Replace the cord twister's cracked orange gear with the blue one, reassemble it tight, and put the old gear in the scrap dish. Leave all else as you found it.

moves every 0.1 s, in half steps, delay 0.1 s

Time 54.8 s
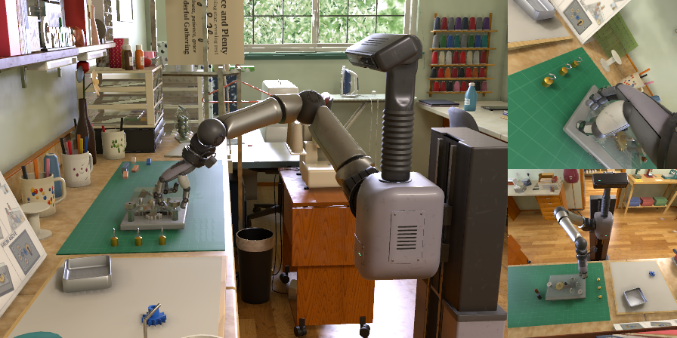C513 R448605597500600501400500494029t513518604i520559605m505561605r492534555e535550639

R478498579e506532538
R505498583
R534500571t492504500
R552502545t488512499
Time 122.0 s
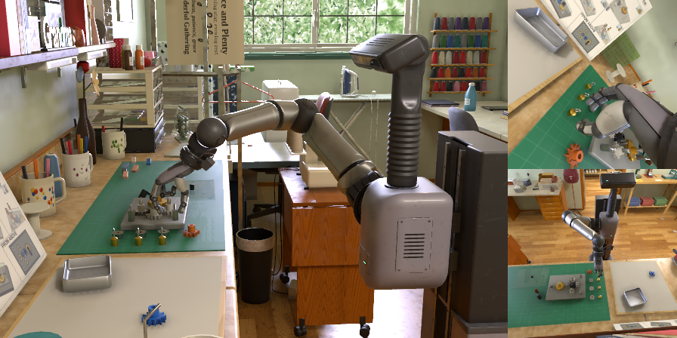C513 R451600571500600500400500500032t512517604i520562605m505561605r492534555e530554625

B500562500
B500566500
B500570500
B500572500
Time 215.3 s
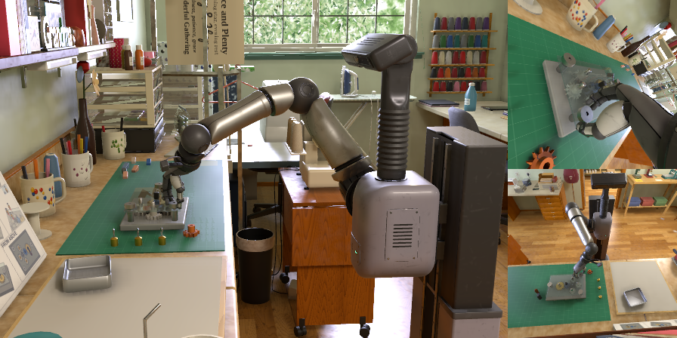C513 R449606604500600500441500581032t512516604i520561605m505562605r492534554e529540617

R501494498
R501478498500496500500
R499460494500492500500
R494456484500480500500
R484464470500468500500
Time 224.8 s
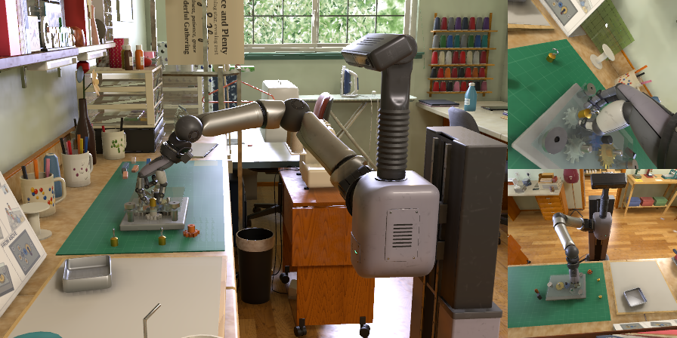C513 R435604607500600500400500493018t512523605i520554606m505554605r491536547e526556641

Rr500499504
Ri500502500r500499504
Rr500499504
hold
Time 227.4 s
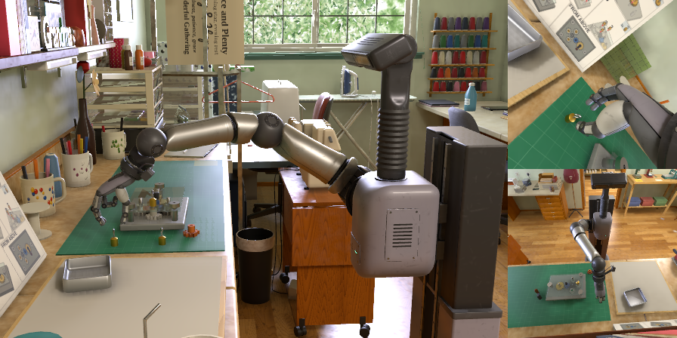C513 R417606573500600500400500493032t512517605i520562606m505562605r491534555e507561610

R504566498
R503562499
R501540498
hold
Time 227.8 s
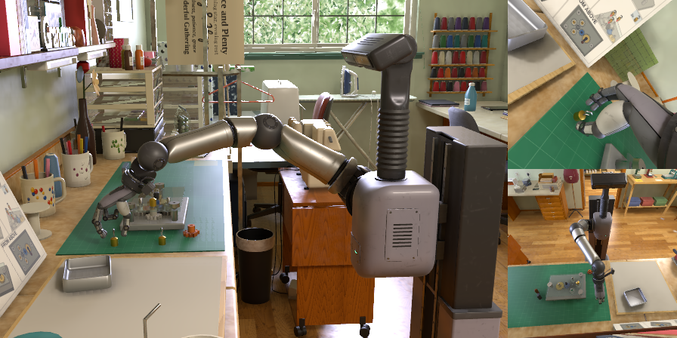C513 R418615573500600500400500494032t512517605i520562606m505562605r491534555e507562611

hold
hold
hold
Rt501506500i500494500m501495500
hold
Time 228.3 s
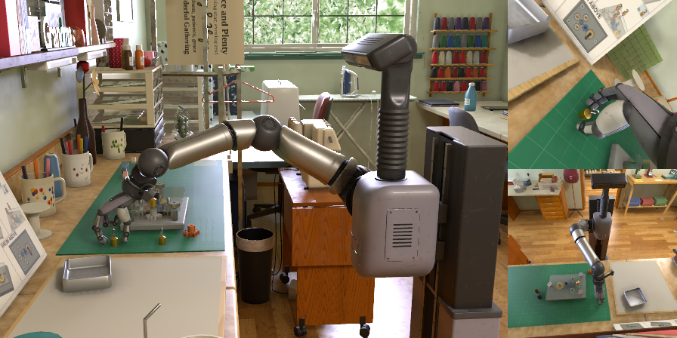C513 R417618572500600500400500494032t512517605i520562606m505562605r491534555e506563611

Rt500506500i500494500m500495500
Rt500505500i500494500m500494500
Rt500505500i500494500m500494500
Rt500505500i500494500m500494500
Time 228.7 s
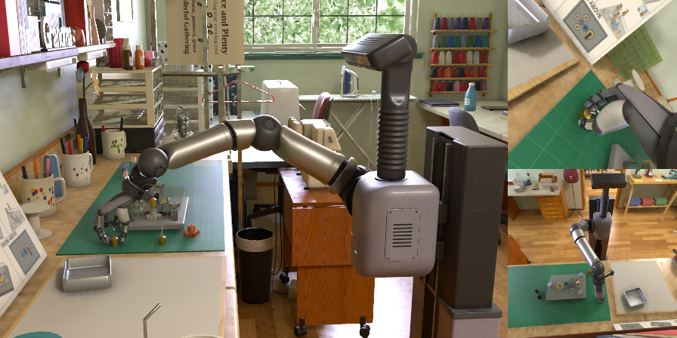C513 R417618572500600500400500494017t513524605i520554606m505554606r491534555e506563611

Rt500506500i500494500m500494500
Rt500501500i500498500m500496500
Rt501507497i499496498m500497498
Rt501514495i499493497m499495497r500500498
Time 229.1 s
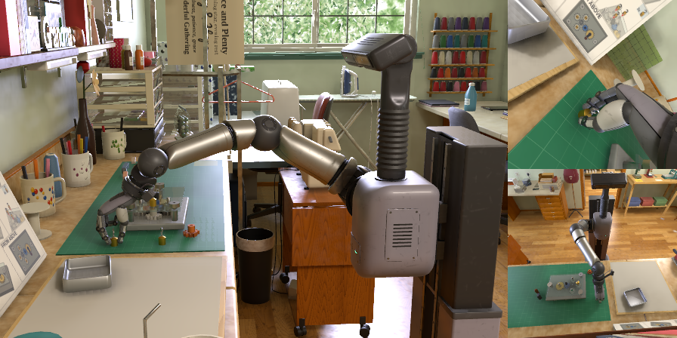C513 R417618572500600500400500494011t512526605i520550606m506550606r491534555e506563611

hold
Rm500495498r500500497
Rm500494497
Rt502512496r500500498
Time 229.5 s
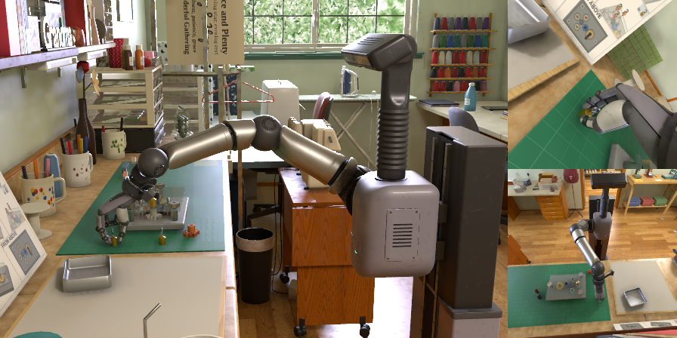C513 R417618572500600500400500494008t512528604i521549605m505550605r491534553e506563611

R503486499t502513496i498493497r500500498
R503466499r500500498
R503440499r500500498
R503420499t502514496r500501498
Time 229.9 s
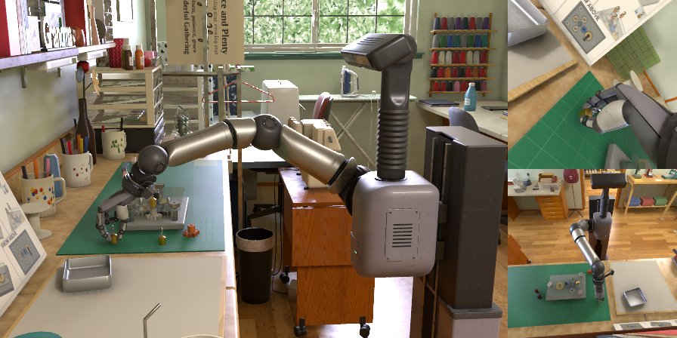C513 R417615573500600500400500494008t512528604i520549605m505550605r491534550e506562611

R505404511t502514495r500501498
R509396530i498492497m500494497
R515404561t503514495m500493497r500501498e523478534
R520424588e526482558
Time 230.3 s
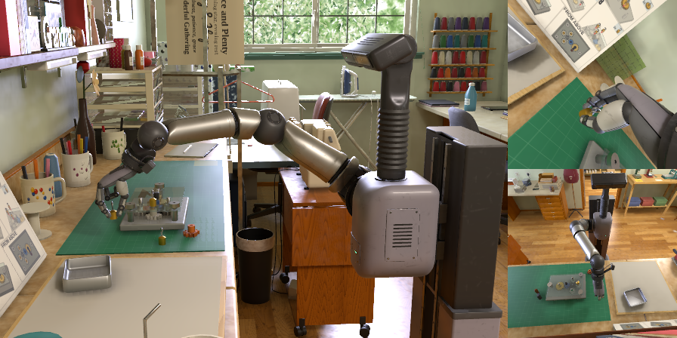C513 R418600575500600500400500494008t512529604i520549605m505550605r491535548e509559611

R523450612e531488576
R526474623t502515495i498491497r500501500e535494584
R526490626r500501500e537500585
R526496626t502516494e538506583
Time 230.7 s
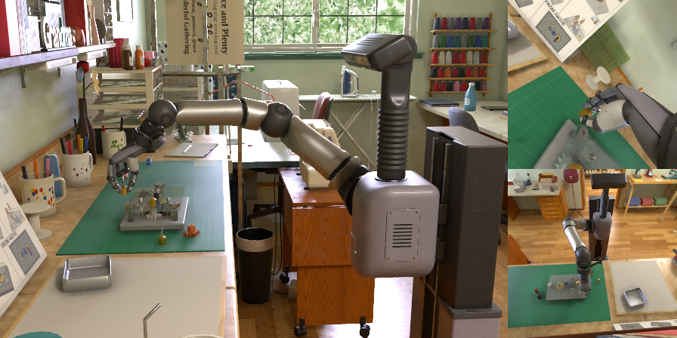C513 R421592594500600499400500494008t513529604i520549605m505550605r491536547e513556622

R524508615e534512576
R520526595
R516542566
R508548534
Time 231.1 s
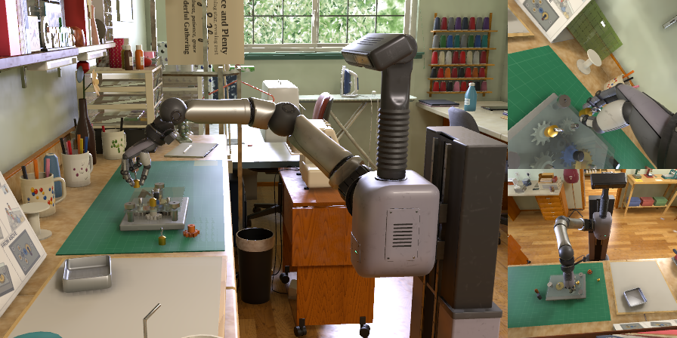C513 R425595612500600499400500494008t513529604i520549605m505550605r491536547e519558635

R504538512
hold
hold
hold
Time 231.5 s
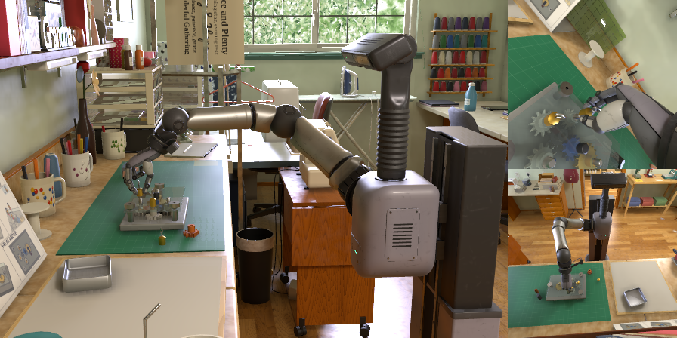C513 R425601615500600500400500494008t513529604i520549605m505550605r491536547e521560639

hold
R503500499
R503502499
R503506499
R503508499
R503510499
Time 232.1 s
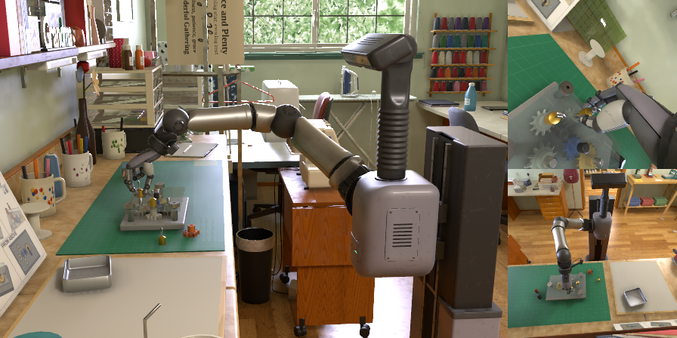C513 R425601616500600500400500494008t513529604i520549605m505550605r491536547e521560639

R501510498
R501510498
R502510497
R502512497
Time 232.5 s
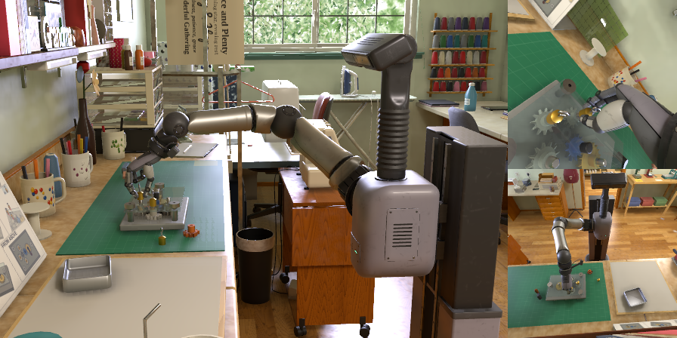C513 R425603616500600500400500494008t513529604i520549605m505550605r491536547e521560639

R502512497
R501510498
R501504498
R501498498t501515494i498490496m500492496
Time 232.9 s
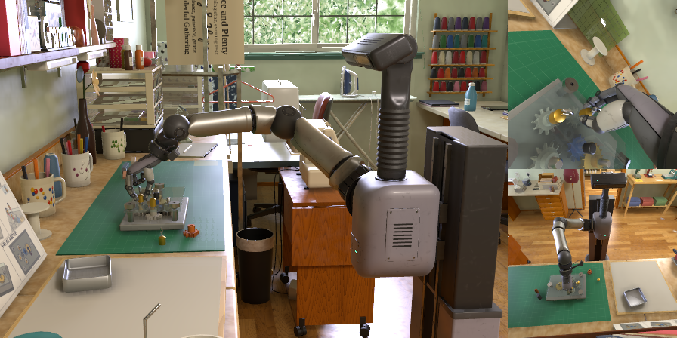C513 R425605616499600500400499494008t513529604i520549605m505550605r491536547e521560639

R501494498
hold
hold
hold
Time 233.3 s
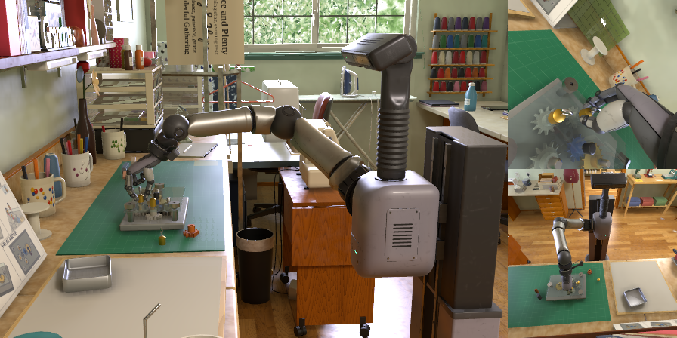C513 R425605616500600500400500494008t513529604i521549605m506550605r491536547e521560639

hold
hold
hold
hold
R505496496
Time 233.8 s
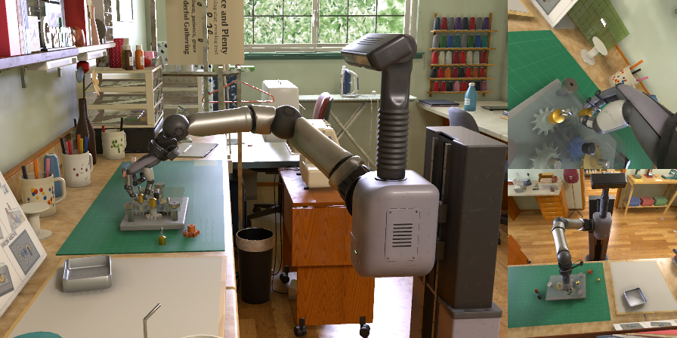C513 R425605616500600500400500494008t512529604i521549605m506550605r491536547e521560639

hold
hold
hold
Rt502511497i498494498m499494498
Rt501503499i499498499m500498499
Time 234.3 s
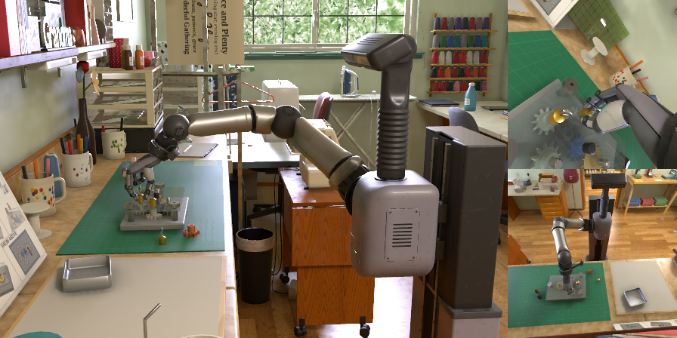C513 R425604616500600500400500494008t512529604i521549605m506550605r491536547e521560639

Rt500499500i500501500m500501500
Rt500498500i500502500m501503500
Rt500497500i500503500m500504500
Rt500496500i500505500m500505500
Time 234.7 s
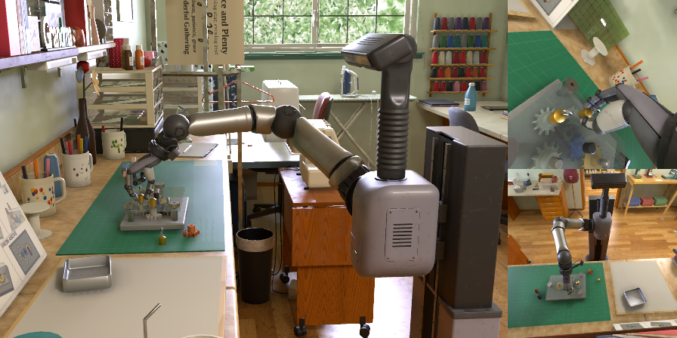C513 R426604615500600500400500494012t512527604i521550605m506552605r491536547e521560639

Rt500491500i500511500m500510500r500499504
Rm500508500r500497505
Rt501495500i499506500r500498506
Rm499501500r500499504
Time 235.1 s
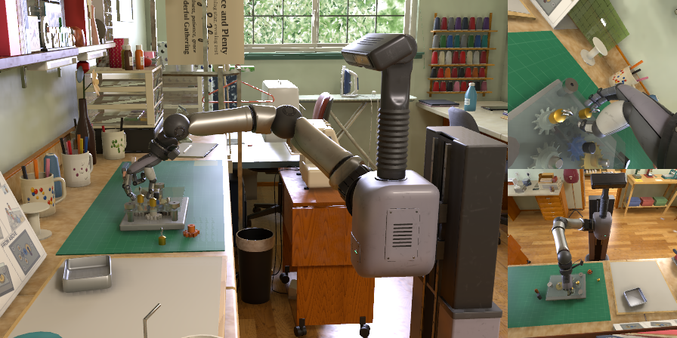C513 R426604616500600500400500494028t512519604i521560605m506561605r491535550e521560639

Rr500500503
Rt500499500r500500502
R503492499
R503470499
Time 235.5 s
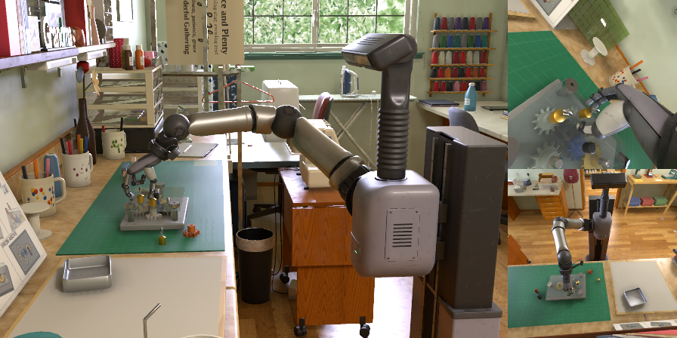C513 R426604616500600500400500494032t513517604i520562605m505562605r491534555e521560639

R503446495
R509430480r500500501
R521432458
R535452427e516470484
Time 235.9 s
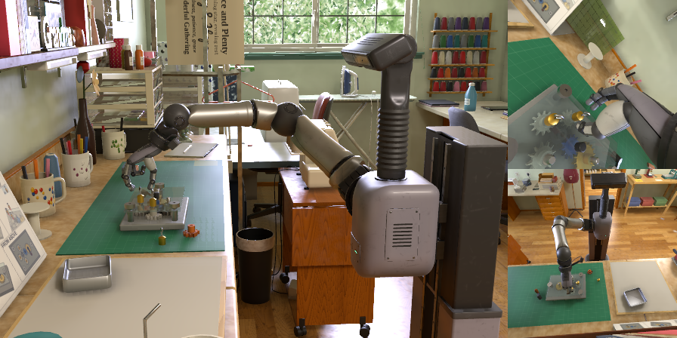C513 R426596614500600499400500494032t513517604i520562605m505562605r491534555e521558638

R549474403e518468483
R556490384e519464479
R558496378e517462471
R559502376e513462463
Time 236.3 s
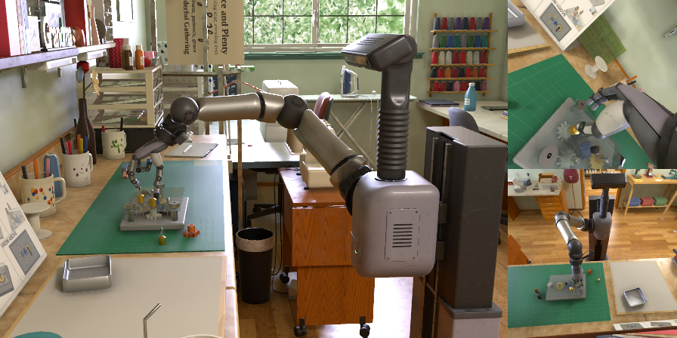C513 R434592599500600500400500494032t513517604i520562605m505562605r491534556e524553635

R557512379
R551538392
R542562413
R529574442
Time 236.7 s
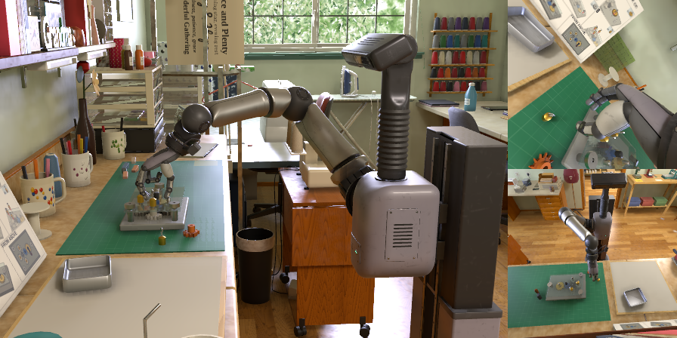C513 R443595580499600500400499494032t513517604i520562605m505562605r491534556e526547628

R517568468
R509546487
R503522495
hold
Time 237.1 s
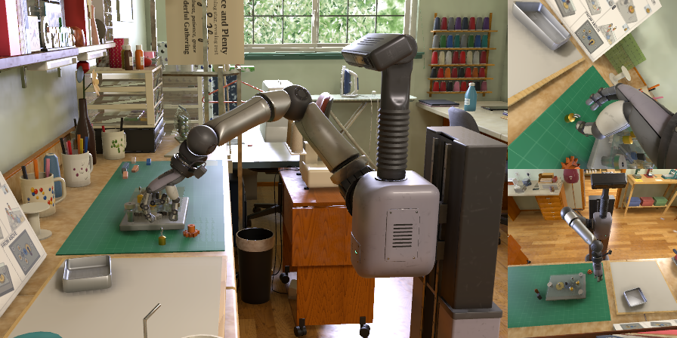C513 R446606574500600500400500494032t513517604i520562605m505562605r491534556e525545625

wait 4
R500500500
Re497506505
hold
R499498497
hold
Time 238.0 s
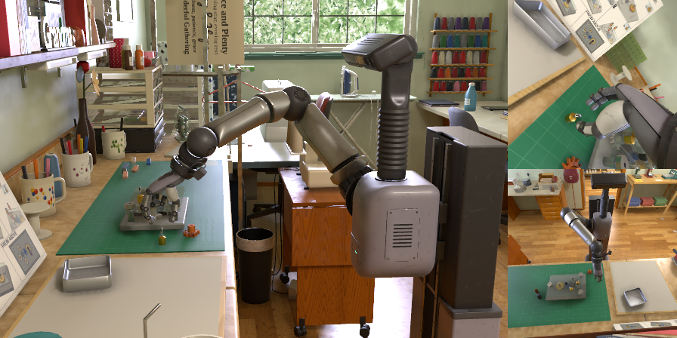C513 R445606574500600500400500494032t513517604i520562605m505562605r491534556e525546625

hold
R501504498
R501526498
R501550498
R502564497
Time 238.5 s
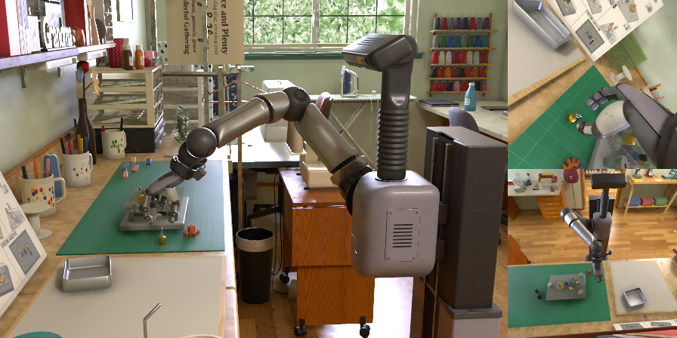C513 R445607574500600500400500494032t513517604i520562605m505562605r491534556e524546625

R502562497
R502542497
hold
hold
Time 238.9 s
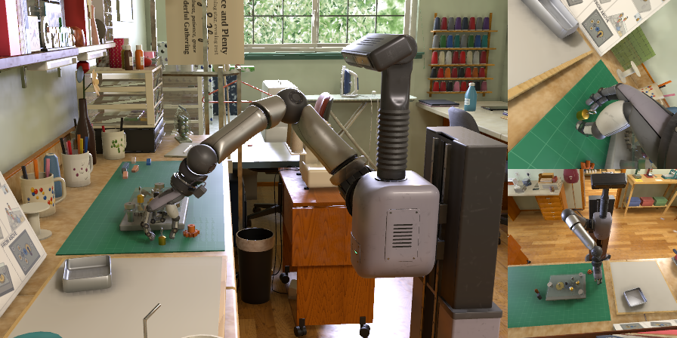C513 R445617574500600500400500494032t513517604i520562605m505562605r491534556e522547623

hold
hold
Rt500504500i500495500m500495500
hold
Rt500504500m500495500
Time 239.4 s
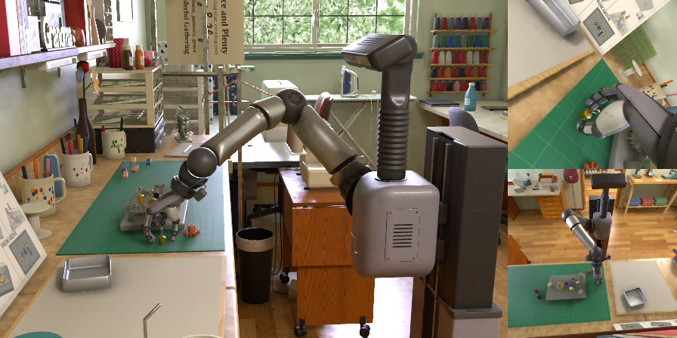C513 R445618574500600500400500494028t513518604i520559605m505559605r491534556e522548623

Rt500504500i500495500m500495500
Ri500495500m500495500
Rt500503500i500495500m500495500
Rt500504500i500495500m500495500
